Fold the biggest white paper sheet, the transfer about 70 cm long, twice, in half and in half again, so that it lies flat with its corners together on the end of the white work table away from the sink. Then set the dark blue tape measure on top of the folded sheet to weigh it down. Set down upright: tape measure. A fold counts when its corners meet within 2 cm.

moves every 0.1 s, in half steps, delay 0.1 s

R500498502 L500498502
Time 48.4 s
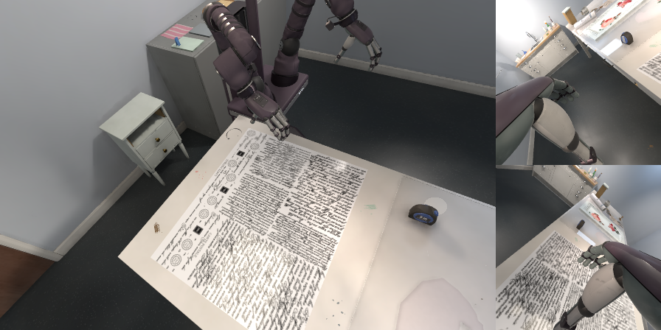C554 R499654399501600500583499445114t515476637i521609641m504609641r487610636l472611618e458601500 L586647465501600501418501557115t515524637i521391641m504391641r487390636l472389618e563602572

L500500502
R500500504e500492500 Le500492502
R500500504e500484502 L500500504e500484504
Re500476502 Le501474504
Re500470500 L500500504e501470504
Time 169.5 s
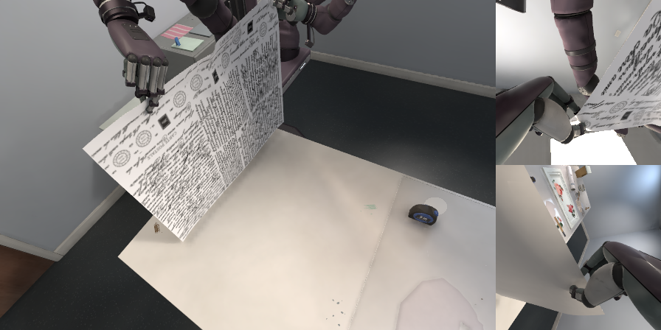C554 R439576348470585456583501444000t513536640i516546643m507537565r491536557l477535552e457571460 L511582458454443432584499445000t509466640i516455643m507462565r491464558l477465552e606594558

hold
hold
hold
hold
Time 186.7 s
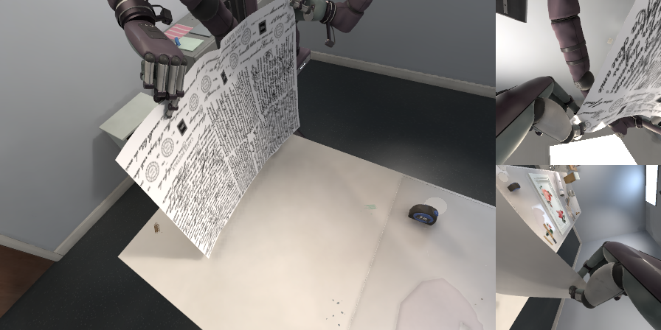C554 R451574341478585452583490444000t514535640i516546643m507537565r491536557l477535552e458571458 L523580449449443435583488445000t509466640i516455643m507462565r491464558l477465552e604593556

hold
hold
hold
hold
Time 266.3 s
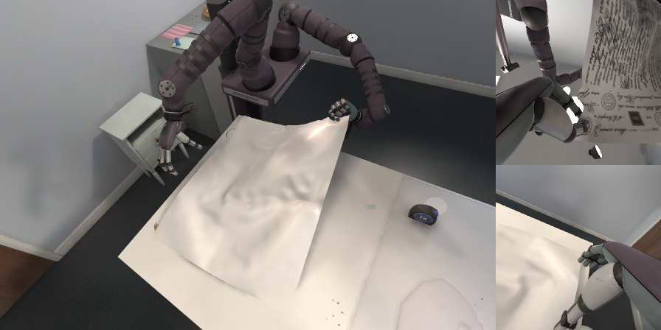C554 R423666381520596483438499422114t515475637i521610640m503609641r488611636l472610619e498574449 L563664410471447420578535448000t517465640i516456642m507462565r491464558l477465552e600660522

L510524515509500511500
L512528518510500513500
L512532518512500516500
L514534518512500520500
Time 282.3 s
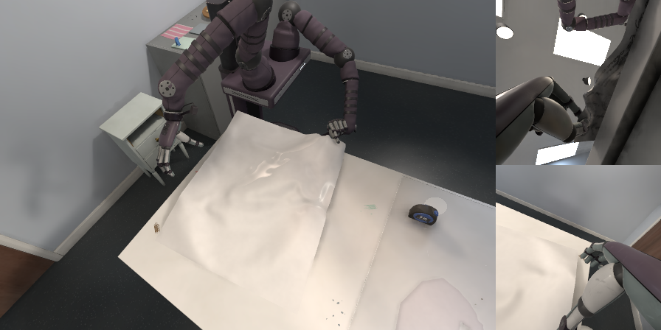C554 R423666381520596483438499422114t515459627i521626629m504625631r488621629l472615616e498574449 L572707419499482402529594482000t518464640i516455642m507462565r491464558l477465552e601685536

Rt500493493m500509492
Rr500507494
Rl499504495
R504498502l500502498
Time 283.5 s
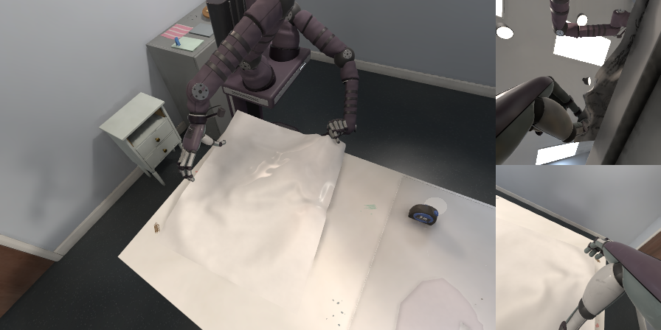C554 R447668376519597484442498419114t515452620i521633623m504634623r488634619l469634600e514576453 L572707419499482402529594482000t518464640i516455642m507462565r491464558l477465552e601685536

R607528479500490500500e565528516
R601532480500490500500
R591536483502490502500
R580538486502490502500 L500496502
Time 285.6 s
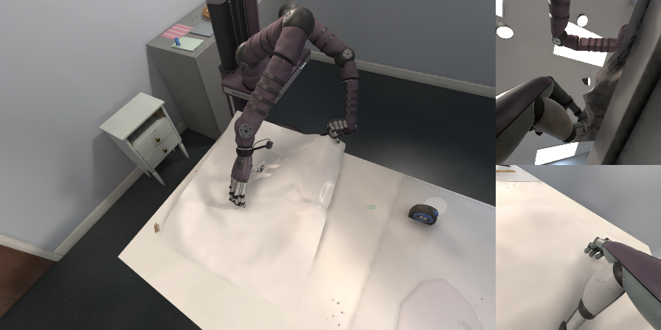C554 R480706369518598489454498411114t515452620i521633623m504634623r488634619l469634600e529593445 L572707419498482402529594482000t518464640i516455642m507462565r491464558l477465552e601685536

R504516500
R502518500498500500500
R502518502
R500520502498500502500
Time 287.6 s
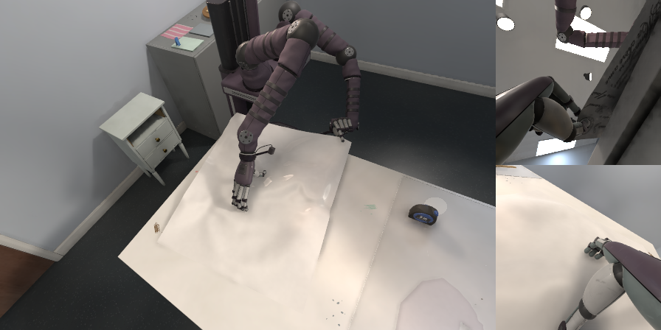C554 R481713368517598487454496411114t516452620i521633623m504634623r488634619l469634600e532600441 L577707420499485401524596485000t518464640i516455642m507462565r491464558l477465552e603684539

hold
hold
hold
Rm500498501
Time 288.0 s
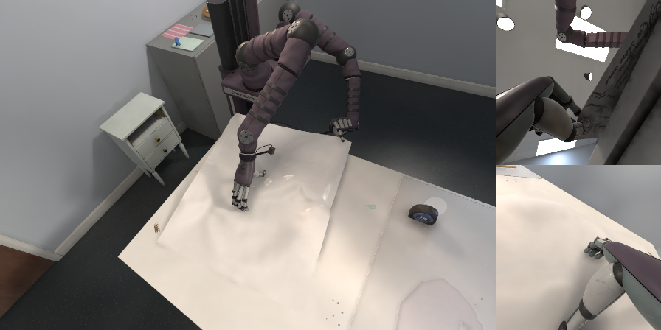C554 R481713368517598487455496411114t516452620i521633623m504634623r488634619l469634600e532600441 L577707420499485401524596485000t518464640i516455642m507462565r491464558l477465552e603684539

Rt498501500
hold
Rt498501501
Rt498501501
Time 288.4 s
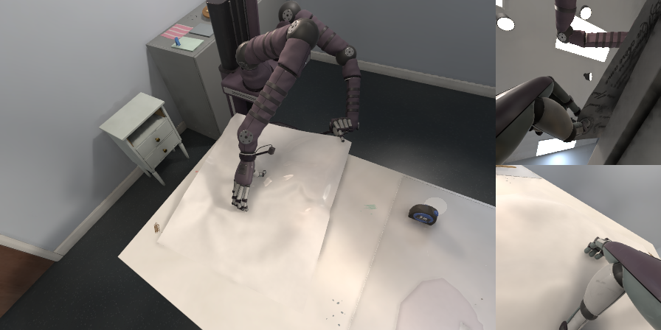C554 R481713368517598487454496411114t515452619i521633623m504634623r488634619l469634600e532600441 L577707420499485401524596485000t518464640i516455642m507462565r491464558l477465552e603684539

hold
Rm499498502
hold
Rt499501501
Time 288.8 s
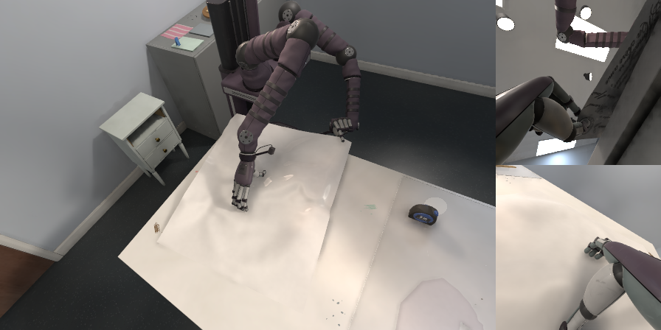C554 R481713368517598487454496411114t515452620i521633623m504634623r488634619l469634600e532599441 L577707420499485401524596485000t518464640i516455642m507462565r491464558l477465552e603684539

hold
hold
hold
hold
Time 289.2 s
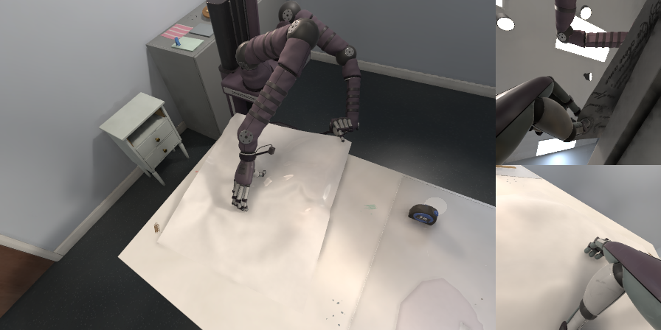C554 R481713368517598486454496411114t515452620i521633623m504634624r488634619l469634600e532600441 L577707420499485401524596485000t518464640i516455642m507462565r491464558l477465552e603684539

hold
Rm500498500
hold
R500502504t500501501 L501496506498500498500
R501502504 L503488510495500493500
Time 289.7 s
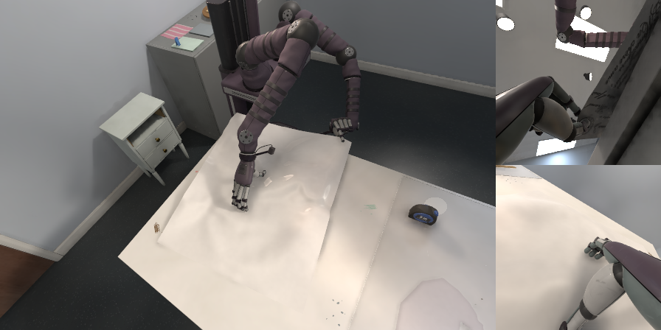C554 R481713368517598487455496411114t515452620i521633623m504633623r488634619l469634600e532600441 L577707420499485401524596485000t518464640i516455642m507462565r491464558l477465552e603684539

L503480510493500491500
R504502502500502500500 L501474506491500489500
L498470500492500487500
R504502500m499498502 L496466498490500485500
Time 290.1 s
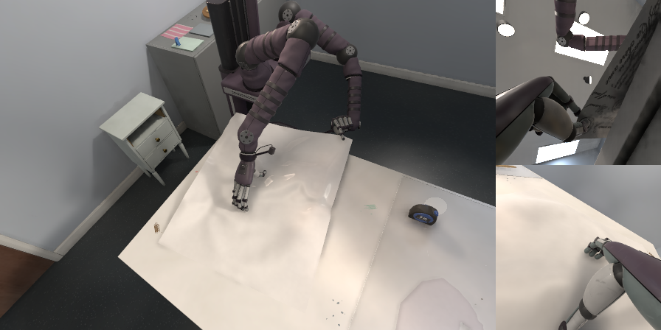C554 R481713368517598487454496411114t516452620i521633623m504634623r488634619l469634600e532599442 L577704421499482402529594482000t518464640i516455642m507462565r491464558l477465552e604682539

R504502500500502500500 L495464495488500482500
R506502501 L495462493488500482500
R508502501t499501502 L495460491486500482500
R508502499500502498500 L493458491486500480500
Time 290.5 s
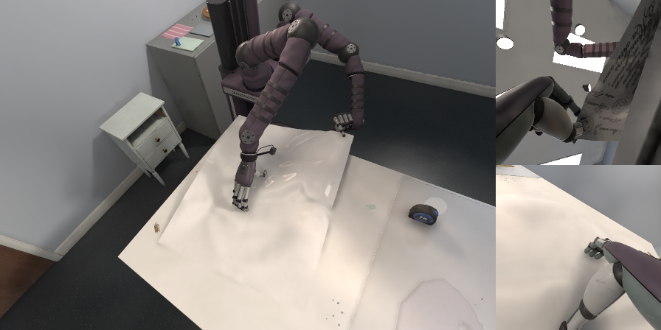C554 R482713367516598486453496412114t515452620i521633623m503634623r488634619l469634600e532599442 L576698420497476403538589476000t517464640i516455642m507462565r491464558l477465552e605679537

R510504499500504498500 L491458491486502480500
R510504499 L491458489486500480500
R514504498500502500500t501500500m501497502 L492458487484500480500
R516504498500502500500 L492456487485500478500
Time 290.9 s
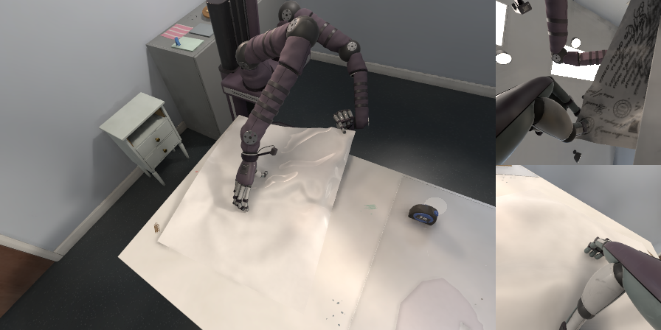C554 R483713367517598487451496413114t513453621i521633623m503634623r488634619l469634600e532598442 L575690417493467406550581468000t517464640i516456642m507462565r491464558l477465552e604674532

R516506498500504500500t502500499m502497502 L494456485485500478500
R514506500 L492456485485500478500
R516504502500504500500 L490456483485500478500
R516504500m502497502 L490456483485500478500
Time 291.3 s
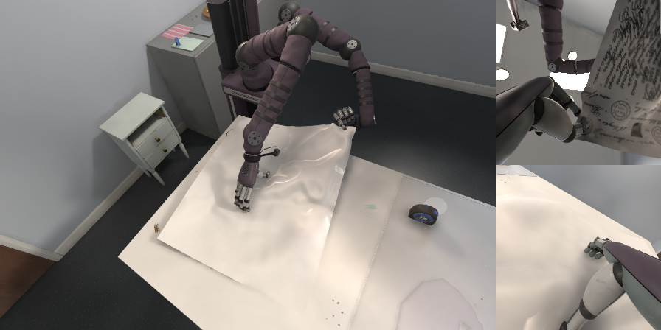C554 R484713366516598486449496414114t514452620i521633623m503634623r488634619l469634600e532598443 L574683415489461409559572462000t516465640i516456642m507462565r491464558l477465552e603670529

R516502500500504498500t501500500 L490456483487500478500
R514502500 L488460484487500478500
R514502502500504498500 L486462484486500480500
R514504502 L488464486486500480500
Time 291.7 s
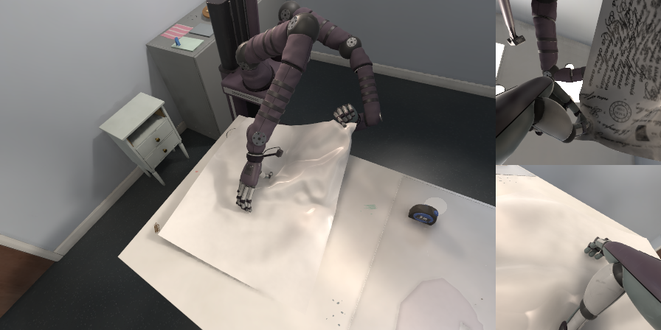C554 R487713366516598485447496415114t516452620i521633623m505634623r488634619l469634600e532597444 L571674411482454413569558456000t515465640i516456642m507462565r491464558l477465552e600664523

R514504502500502500500 L487466488488502482500
R516504502500502498500m500497501 L489466489488500482500
R516504502500504498500 L489468489488500482500
R514504500 L489470491488500484500
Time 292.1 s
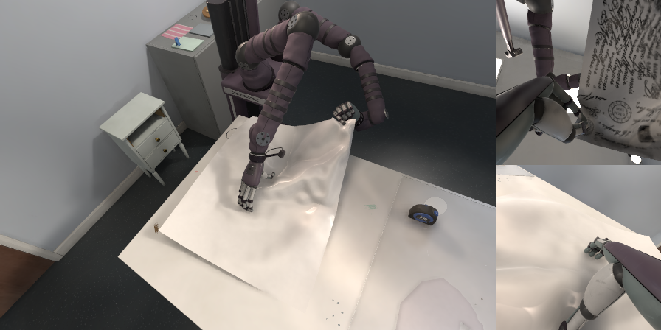C554 R488713366515598485445496416114t516452620i521633623m505634623r488634619l469634600e532596445 L569669409477451416574548452000t515466640i516456642m507462565r491464558l477465552e598661521

R512504499500502500500m500497502 L491472491490500487500
R514504502500502500500t500501501 L491476493491500489500
R512504501 L493480495493500489500
Rm500498502
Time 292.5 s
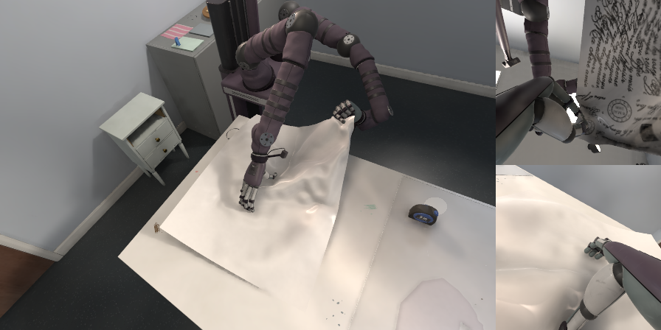C554 R490713365515598485443496418114t515452620i521633623m504633623r488634619l469634600e531594445 L567664407472447420578537449000t515466640i516457642m507462565r491464558l477465552e596658517

hold
hold
hold
hold
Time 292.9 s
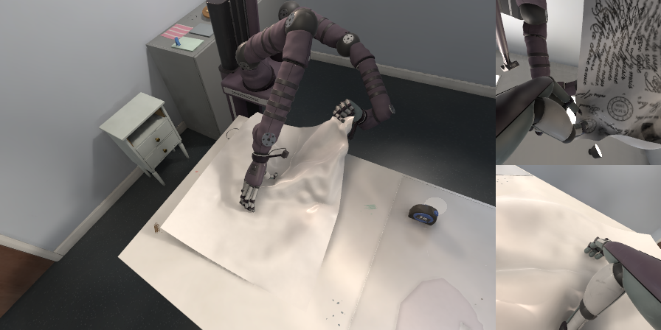C554 R490713365515598485443496418114t515452620i521633623m504633623r488634619l469634600e531594445 L567663407471447420578534448000t515466640i516457642m507462565r491464558l477465552e595657517

L500498502
hold
hold
Rm500499501
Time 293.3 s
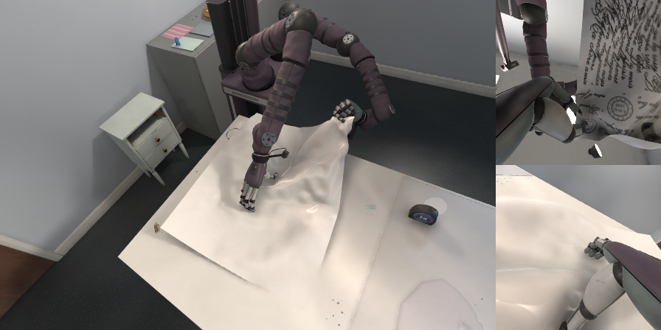C554 R490713365515598485443496418114t515452620i521633623m504633623r488634619l469634600e531594445 L567663407471447420579534449000t515466640i516457642m507462565r491464558l477465552e595657517

hold
R506500503
R506486503
R506470503t501501501e470462510
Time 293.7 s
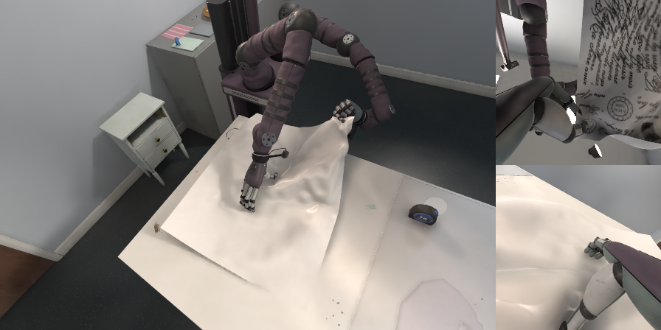C554 R491713365515598485443496418114t515452620i521633623m504633623r488634619l469634600e531594445 L567663407471447420578535449000t515466640i516457642m507462565r491464558l477465552e595657517

R501454504t501500501e470456518
R499450506t500499500m500501499e483464524
R501456508e503480527
R508464515500498500500
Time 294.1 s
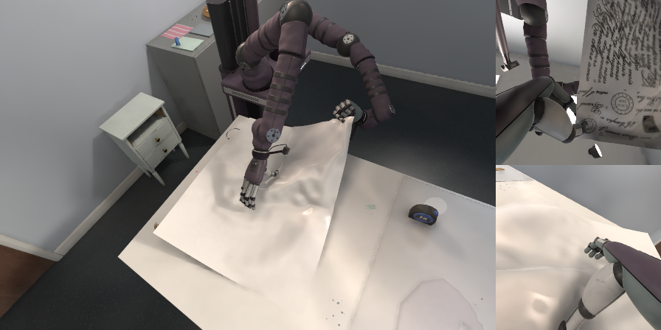C554 R491707365515598485443496418114t516452621i521633623m504632624r488634619l469634600e526587448 L567663407471447420578534448000t515466640i516457642m507462565r491464558l477465552e595657517

R518470530
R531476546500496500500
R537480559500494500500
R541486563500494500500e475452543
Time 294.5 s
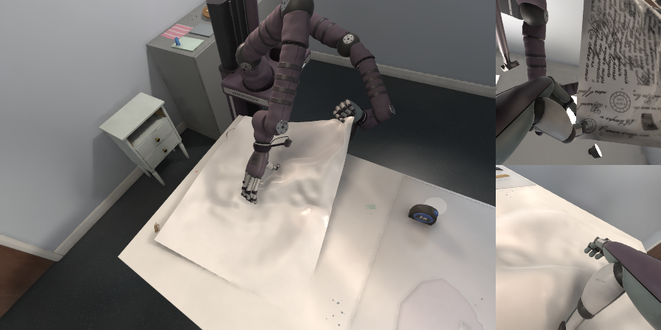C554 R494701369516598485444496417114t515452621i521633623m504633623r488634619l469634600e528583455 L567663406471447420578535448000t515466640i516457642m507462565r491464558l477465552e595657517

R544496566500494500500
R544508566
R543518564500494500500
R534518553
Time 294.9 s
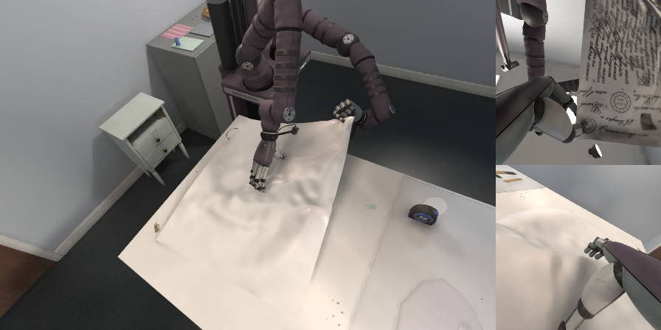C554 R502700380516598485447496415114t515452621i521633623m504633623r488634619l469634600e519574461 L567663407471447420578534448000t515466640i516457642m507462565r491464558l477465552e595657517

R522512533500496500500
hold
hold
hold
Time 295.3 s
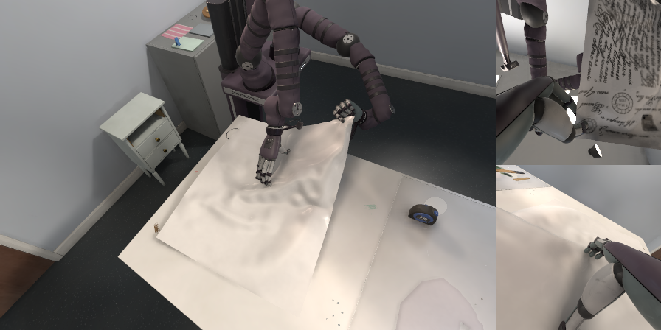C554 R507703387516598486449496414114t515452621i521633623m504633623r488634619l469634600e513571461 L567663407471447420578535448000t515466640i516457642m507462565r491464558l477465552e595657517

hold
hold
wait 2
R490500499500498500500
R482502496
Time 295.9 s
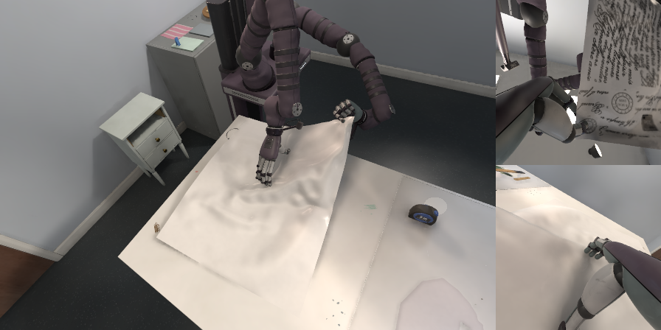C554 R507703387516598486449496414114t515452621i521633623m504633623r488634619l469634600e513571461 L567663407471447420578535449000t515466640i516457642m507462565r491464558l477465552e595657517

R475506493500496500500
R473508493500494500500
R476512495500494500500
R480514498500494500500
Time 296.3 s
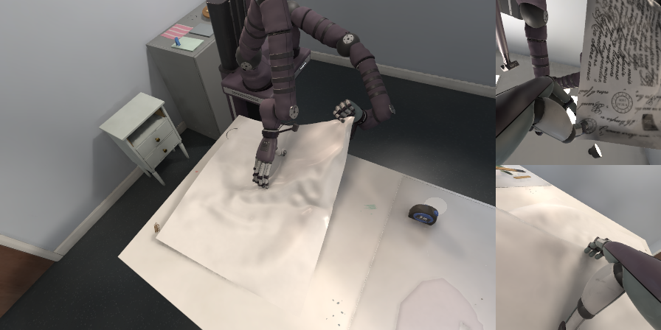C554 R503704385516598487452496413114t515452621i521633623m504633623r488634619l469634600e509571458 L567663406471447420578535449000t515466640i516457642m507462565r491464558l477465552e595657517

R490520501
R494522501
R498526502i501500501m500501500
R500528502
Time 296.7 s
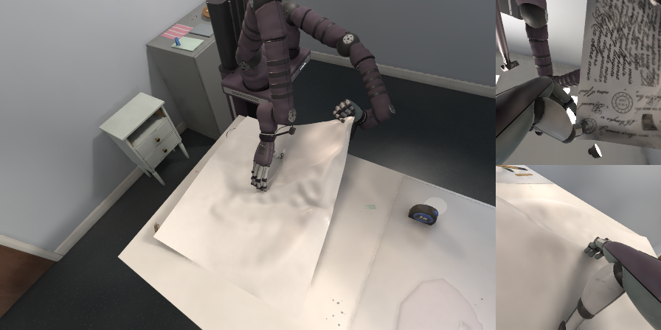C554 R501709384517598487453496412114t516452621i521633623m504633623r488634619l469634600e505573453 L567663407471447420578535449000t515466640i516457642m507462565r491464558l477465552e595657517

R500528502t500499499
R502524502
Ri499500500
Rt499500499
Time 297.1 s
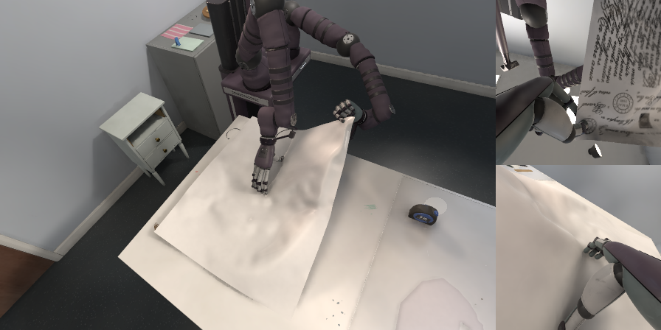C554 R501713384517598487453496412114t517452621i522634624m504634623r488634619l469634600e506576449 L567663407471447420578535449000t515466640i516457642m507462565r491464558l477465552e595657517

R503502504t498500498
R507502507t497500499
R513502510500502500500
R517502510m500499501
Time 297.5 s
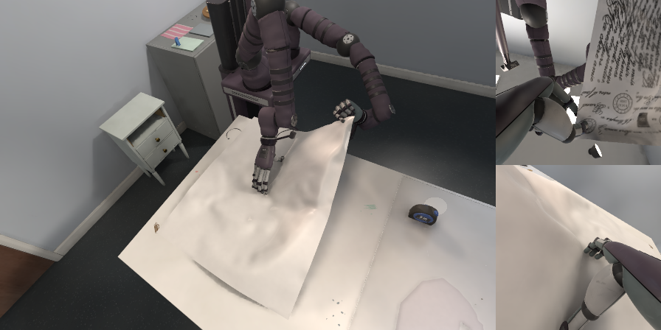C554 R501713385516598487453496412114t515452619i521634624m504635623r488634619l469634600e507576449 L567663407471447420578535449000t515466640i516457642m507462565r491464558l477465552e595657517

R521502511500502498500t499500500m500498501
R521502513500502498500
R523502513500504500500m500497502
R523502511
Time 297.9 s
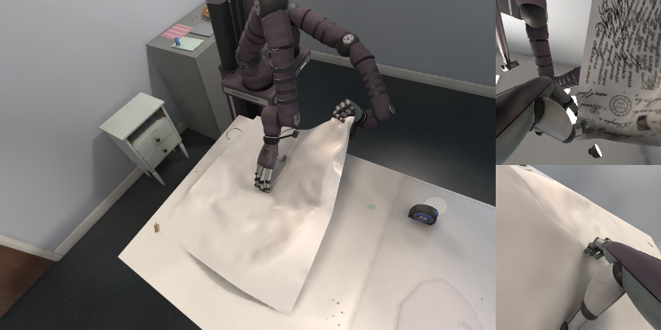C554 R504713386517598486451496413114t514452620i521634624m504635622r488634619l469634600e509576450 L567663407471447420578534449000t515466640i516457642m507462565r491464558l477465552e595657517

R521502509500502500500m501496502
R517502508m501496502
Rt501500500
Rm501496502
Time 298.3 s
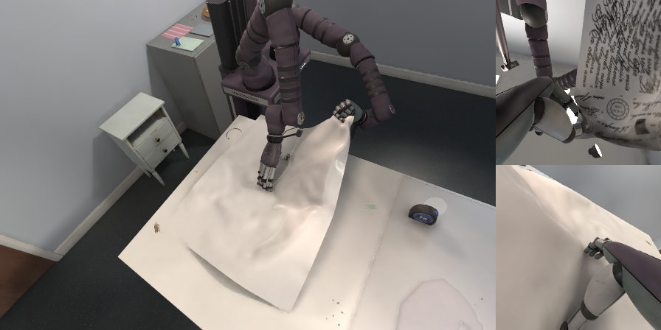C554 R507713387516598486450496414114t514452620i521634624m504635623r488634619l469634600e512577451 L567663407471447420578534449000t515466640i516457642m507462565r491464558l477465552e595657517

Rt501500501
Rm501495503
hold
hold
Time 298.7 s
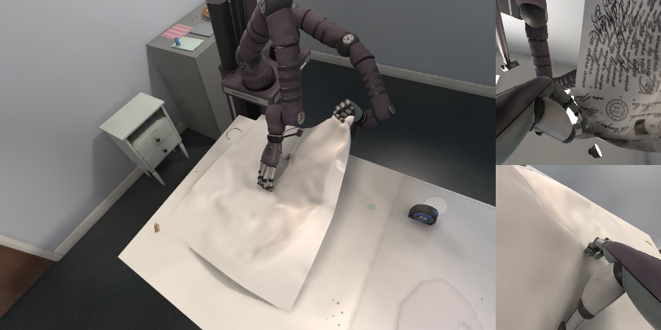C554 R507713387516598486450496414114t516452620i521634624m504635623r488634619l469634600e512577452 L567663407471447420578534449000t515466640i516457642m507462565r491464558l477465552e595657517

Rt499500500
hold
Rm500495503
Rm500494503
hold
Rt499501500
R503500504
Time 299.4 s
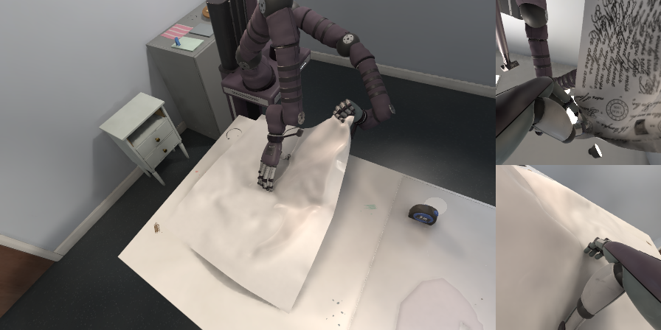C554 R507713387516598486450496414114t516452620i521634624m504634623r488634619l469634600e513577452 L567663407471447420578534449000t515466640i516457642m507462565r491464558l477465552e595657517

R503484504
R503464504m501494502
R500446502
R495438495m500503498
